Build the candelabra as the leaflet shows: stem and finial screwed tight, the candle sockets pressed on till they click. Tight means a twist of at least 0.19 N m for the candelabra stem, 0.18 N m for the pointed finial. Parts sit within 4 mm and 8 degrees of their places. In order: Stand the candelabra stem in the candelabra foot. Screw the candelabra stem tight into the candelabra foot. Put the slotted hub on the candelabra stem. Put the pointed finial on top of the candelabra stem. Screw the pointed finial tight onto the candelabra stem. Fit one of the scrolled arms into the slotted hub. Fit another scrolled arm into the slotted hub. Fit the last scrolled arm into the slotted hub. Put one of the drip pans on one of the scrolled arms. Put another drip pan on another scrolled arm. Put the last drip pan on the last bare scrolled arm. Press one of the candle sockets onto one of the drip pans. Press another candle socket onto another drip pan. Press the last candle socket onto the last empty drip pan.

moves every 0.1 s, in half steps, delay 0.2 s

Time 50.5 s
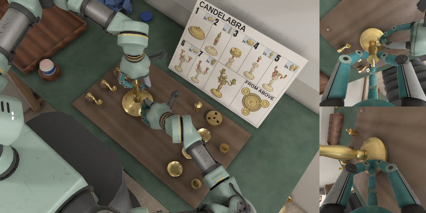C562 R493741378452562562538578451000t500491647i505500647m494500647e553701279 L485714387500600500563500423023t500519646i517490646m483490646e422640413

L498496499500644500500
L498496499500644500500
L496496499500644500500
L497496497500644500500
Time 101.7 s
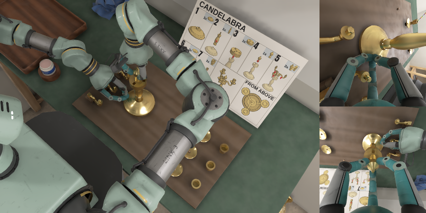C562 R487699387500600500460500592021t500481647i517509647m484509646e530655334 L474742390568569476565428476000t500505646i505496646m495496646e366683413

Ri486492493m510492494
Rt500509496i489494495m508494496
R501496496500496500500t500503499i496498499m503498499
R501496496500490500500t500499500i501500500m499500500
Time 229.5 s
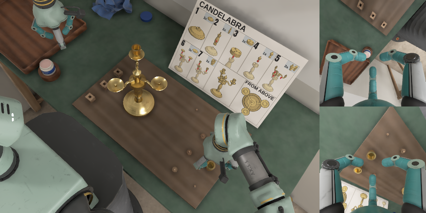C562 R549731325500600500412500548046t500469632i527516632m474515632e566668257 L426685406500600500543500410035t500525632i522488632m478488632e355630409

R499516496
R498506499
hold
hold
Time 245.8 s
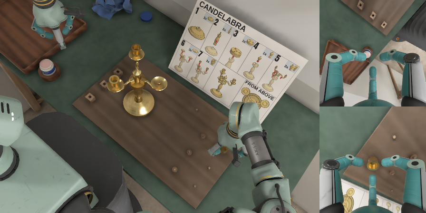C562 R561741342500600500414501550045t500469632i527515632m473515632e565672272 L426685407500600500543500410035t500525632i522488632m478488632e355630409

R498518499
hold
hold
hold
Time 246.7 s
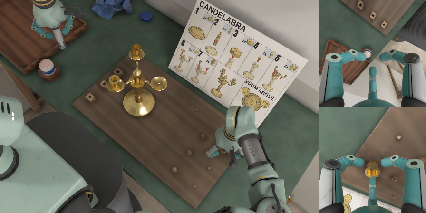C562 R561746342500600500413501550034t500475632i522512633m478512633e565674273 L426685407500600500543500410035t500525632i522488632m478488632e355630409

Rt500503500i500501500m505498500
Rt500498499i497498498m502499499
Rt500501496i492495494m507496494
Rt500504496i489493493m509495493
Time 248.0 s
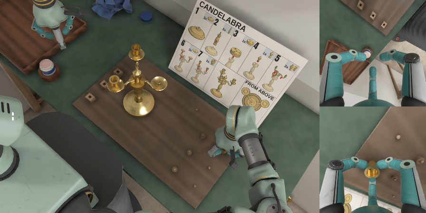C562 R561745342500600500414501550022t500479632i516509632m485508631e565673272 L426685407500600500543500410035t500525632i522488632m478488632e355630409

R499466498t500506496i490493493m509495494
Rt500507496i488493492m510494493
Rt500508496m511494493
Ri488492491
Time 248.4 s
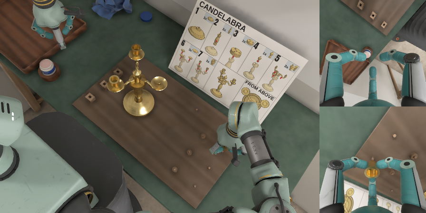C562 R562739342501600500414501550021t500479631i516509632m485507631e565670272 L426685407500600500543500410035t500525632i522488632m478488632e355630409

hold
hold
R488474503
R476450511
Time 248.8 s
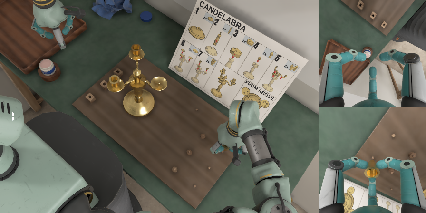C562 R562738342500600500414501550021t500479631i516508632m485507631e565670272 L426685407500600500543500410035t500525632i522488632m478488632e355630409

R454424527
R432410540
R413398551500498500500
R400394559500494500500
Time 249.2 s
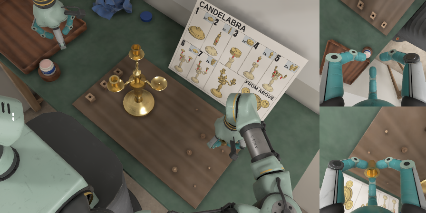C562 R553726347501600500413501550021t500479631i516508632m485507631e565665276 L426685407500600500543500410035t500525632i522488632m478488632e355630409

R391394564
R389396564500494500500
R390400566
R390402568499496502500
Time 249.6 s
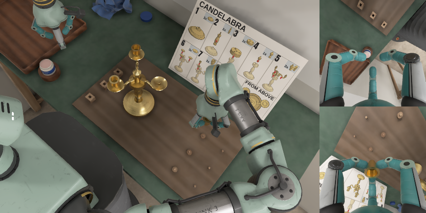C562 R538710357501600500412501548021t500479631i516508632m485507631e562656291 L426685407500600500543500410035t500525632i522488632m478488632e355630409

R389404570501496502500
R388410569501494502500
R395426563500494500500
R407448555
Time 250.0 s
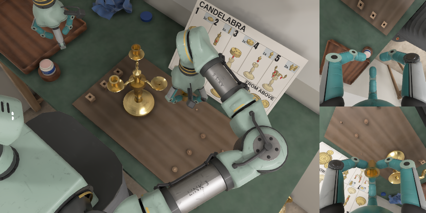C562 R519694369500600500411500545021t500479631i516508632m485507631e553645308 L426685407500600500543500410035t500525632i522488632m478488632e355630409

R432482540
R459506524
R482516509
R494512502
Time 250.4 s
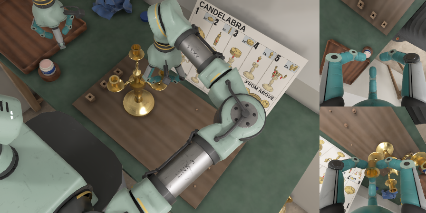C562 R505689377501600499410501544021t500479631i516508632m485507631e544641320 L425685407500600500543500410035t500525632i522488632m478488632e355630409

R498504499
R498500499
R498498499502498499500i489491491m510494493
hold
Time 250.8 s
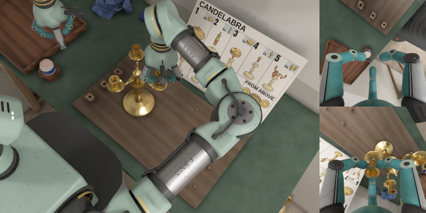C562 R504691378500600499410501544021t500479631i516508632m485507631e543643321 L426685407500600500543500410035t500525632i522488632m478488632e355630409

hold
hold
hold
hold
hold
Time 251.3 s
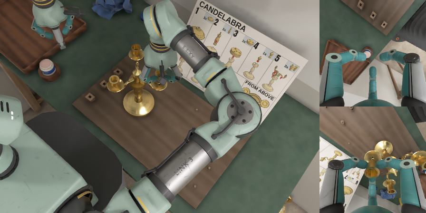C562 R504691378500600500410500543021t500479631i517508632m485507631e543643321 L426685407500600500543500410035t500525632i522488632m478488632e355630409

R500498494
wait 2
R501496496
hold
Rm509493494
hold
R499504498501500504500
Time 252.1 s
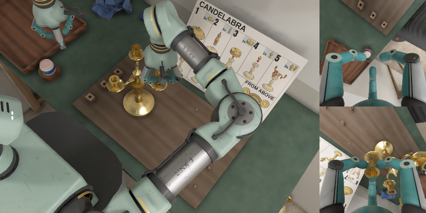C562 R504691378500600500410500543021t500479631i517508632m485507631e544643320 L426685407500600500543500410035t500525632i522488632m478488632e355630409

R496516501502500508500
R497526503503500510500
R497526503
R498520501t500505497i492494494m505496496
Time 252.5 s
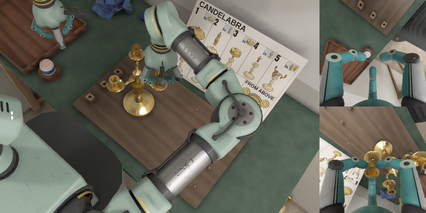C562 R504694378497600501410497543021t500479632i517508632m485507631e544646320 L426685407500600500543500410035t500525632i522488632m478488632e355630409

R499516498m505496497
R499514496
R501512496t500506497i493494495
R501514496i492494495m506496496
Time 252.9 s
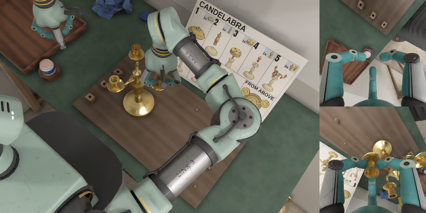C562 R504697379496600501410496543022t500478632i516507631m485506631e545649320 L426685407500600500543500410035t500525632i522488632m478488632e355630409

R501518498t500507496i491493493m507495495
R499516498t500508496i490492493m509495495
R499514498t500509496m509494494
Ri490492493
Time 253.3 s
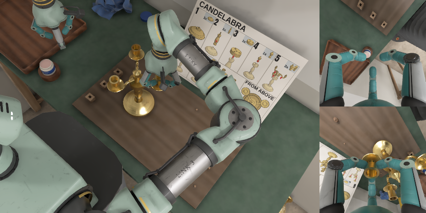C562 R504699379496600501410496543021t500478631i516507631m485506631e545650320 L425685407500600500543500410035t500525632i522488632m478488632e355630409

R499506496m509495495
R499502496
R499496496
R499492496
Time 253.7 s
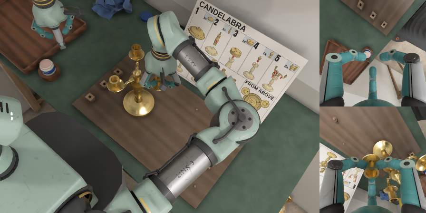C562 R503699379496600501410496543021t500478631i516507631m485506630e545650320 L426685407500600500543500410035t500525632i522488632m478488632e355630409

R501490496
R501490496t500508496i491493494m507496496
R501488496t500506497i493494495m505497497
Rt500507496i492493494m506496496
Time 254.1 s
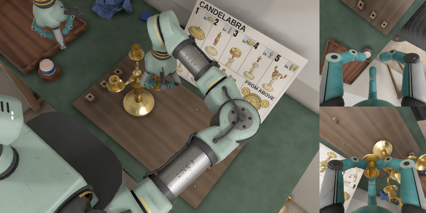C562 R503699379496600501410496543021t500478631i516507631m485506631e545650320 L426685407500600500543500410035t500525632i522488632m478488632e355630409

Rt500508496i490492493m508495495
Rt500507496i492493494m506496496
R501494498t500508496i490492493m507495495
Rt500509495i489491492m509494494
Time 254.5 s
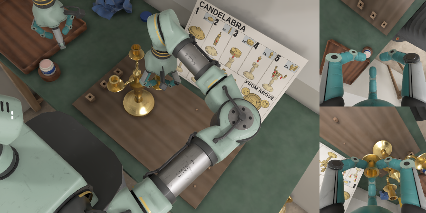C562 R504698379496600501410496543021t500478631i517507631m485506631e545649320 L426685407500600500543500410035t500525632i522488632m478488632e355630409

R501494496
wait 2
R501500496t500505497i494495496m505497497
R501502496t500501500i499500500m501500500
R501504496t500498500i501501500m499501500
Rt500497500i502501500m498501500
